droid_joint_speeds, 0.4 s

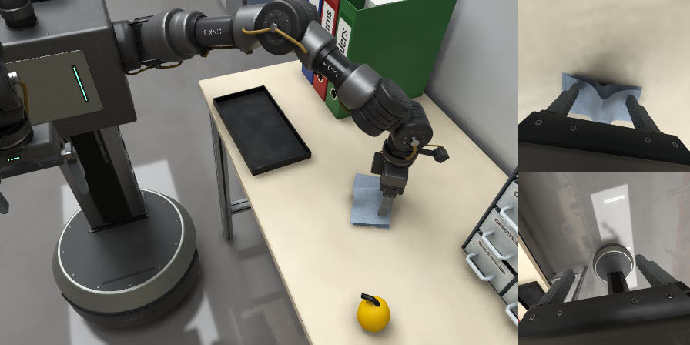R joints 149 -11 -135 78 -38 68 -172, 506 14 250, 0 0 -100, 0 -100 0, 110. L joints -58 140 3 53 -42 55 -15, 554 662 31, 0 0 -100, 82 -57 0, 85. Torso joints 590. Camera 1011 196 769, -62 22 -75, 34 94 0

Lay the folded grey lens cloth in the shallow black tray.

[0.00, 0.00, 0.00, 0.00, 0.00, 0.00, 0.00, 0.00, 0.21, 0.10, -0.16, 0.00, -0.09, 0.19, -0.06, 0.23, 0.000]
